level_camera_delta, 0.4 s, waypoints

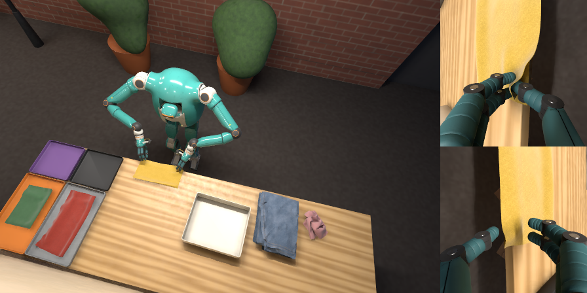R -476 1651 803, 20 70 -69, -15 -67 -72, 42, tips 0 -30 145, 12 29 147, -12 29 147. L -216 1656 720, -47 70 -53, 17 66 73, 0, tips 0 4 146, 12 -5 147, -12 -2 147. Base. Camera 2483, 5 87 48, 100 -5 0

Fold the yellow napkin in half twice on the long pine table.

R536498491500486500504t500498500i500502500m500502500 L495483494t500473482i500521488m500521488 B500500500
